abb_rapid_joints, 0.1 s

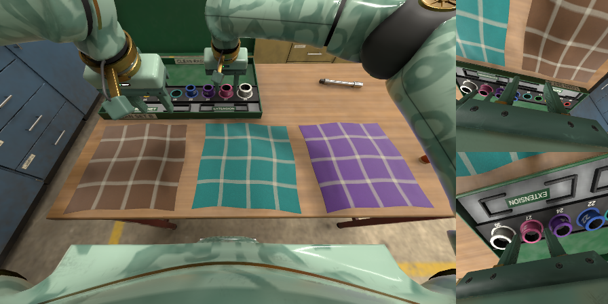R joints 111 5 -99 70 114 -93 93, 624 6 56, 26 0 -97, -1 100 0, 48. L joints 115 46 -83 129 129 -117 123, 449 164 132, 26 1 -97, -1 100 0, 50. Torso joints 218. Base. Head 0 60. Camera 187 0 384, 50 0 -87, 0 -100 0
T_ROB_R: MoveAbsJ [110.9,4.9,-99.2,69.6,113.9,-93.1,93.1], vmax, fine, tool0;
T_ROB_R: g_MoveTo 48.4;
T_ROB_L: MoveAbsJ [114.6,45.5,-83.4,128.7,129.1,-116.8,122.9], vmax, fine, tool0;
T_ROB_L: g_MoveTo 49.7;
Set_torso [218.3];
Set_base [0.0,0.0,0.0];
Set_head [-0.1,60.2];

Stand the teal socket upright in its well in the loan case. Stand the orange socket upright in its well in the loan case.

T_ROB_R: MoveAbsJ [114.2,6.6,-98.1,71.7,117.6,-96.2,94.3], vmax, fine, tool0;
T_ROB_L: MoveAbsJ [115.4,42.5,-84.4,129.0,128.9,-116.1,125.7], vmax, fine, tool0;
Set_base [0.0,0.3,0.0];
